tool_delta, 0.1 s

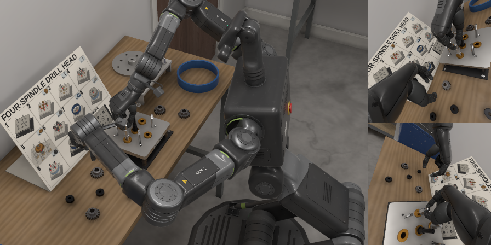R -198 1257 1323, -1 100 -1, -86 -1 -51, 0, tips 15 35 124, 16 55 126, 7 45 62, -10 43 56, -22 42 51. L -294 1249 1198, 0 100 0, 37 0 -93, 34, tips 15 -22 124, 24 -71 125, 6 -71 125, -10 -40 66, -21 -39 60. Camera 1391, 0 68 73, 100 0 0

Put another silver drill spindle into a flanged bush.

R499500506500500500501t502512496i502488495m500500500r500500500l500500500 L500500500500500500501t500500500i500500500m500500500r500500500l500500500
